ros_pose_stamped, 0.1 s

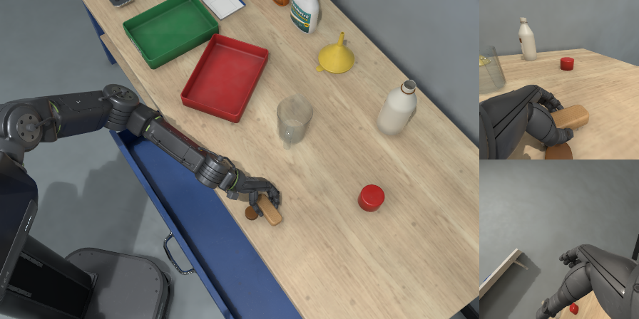R 546 -118 1345, 19 98 11, 98 -19 0, 81, tips 13 -10 103, 18 89 104, 3 89 105, -11 90 102, -24 88 86. L 593 282 930, 41 -48 -78, -73 -68 3, 31, tips 13 -16 104, 17 -60 105, 3 -59 105, -11 -56 102, -23 -69 92. Camera 639 -150 2159, -11 41 -90, 98 20 -3
right_pose: {position: {x: 0.5461, y: -0.1180, z: 1.3445}, orientation: {x: -0.513, y: -0.425, z: -0.575, w: 0.474}}
right_gripper: {position: 0.0806}
right_thumb: {thumb_x: 0.0125, thumb_y: -0.0103, thumb_z: 0.1033}
right_index: {index_x: 0.0178, index_y: 0.0890, index_z: 0.1043}
right_middle: {middle_x: 0.0033, middle_y: 0.0895, middle_z: 0.1053}
right_ring: {ring_x: -0.0106, ring_y: 0.0899, ring_z: 0.1022}
right_little: {little_x: -0.0236, little_y: 0.0879, little_z: 0.0858}
left_pose: {position: {x: 0.5925, y: 0.2817, z: 0.9303}, orientation: {x: 0.866, y: -0.371, z: 0.300, w: 0.147}}
left_gripper: {position: 0.0308}
left_thumb: {thumb_x: 0.0134, thumb_y: -0.0161, thumb_z: 0.1045}
left_index: {index_x: 0.0174, index_y: -0.0602, index_z: 0.1053}
left_middle: {middle_x: 0.0035, middle_y: -0.0589, middle_z: 0.1049}
left_ring: {ring_x: -0.0108, ring_y: -0.0558, ring_z: 0.1020}
left_little: {little_x: -0.0230, little_y: -0.0691, little_z: 0.0919}

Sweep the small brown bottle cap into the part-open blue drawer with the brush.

right_pose: {position: {x: 0.5460, y: -0.1179, z: 1.3446}, orientation: {x: -0.513, y: -0.426, z: -0.576, w: 0.474}}
left_pose: {position: {x: 0.5936, y: 0.2832, z: 0.9329}, orientation: {x: 0.866, y: -0.371, z: 0.300, w: 0.148}}
left_gripper: {position: 0.0160}
left_thumb: {thumb_x: 0.0143, thumb_y: -0.0399, thumb_z: 0.0975}
left_index: {index_x: 0.0169, index_y: -0.0465, index_z: 0.1014}
left_middle: {middle_x: 0.0032, middle_y: -0.0527, middle_z: 0.1038}
left_ring: {ring_x: -0.0106, ring_y: -0.0525, ring_z: 0.1009}
left_little: {little_x: -0.0229, little_y: -0.0690, little_z: 0.0919}
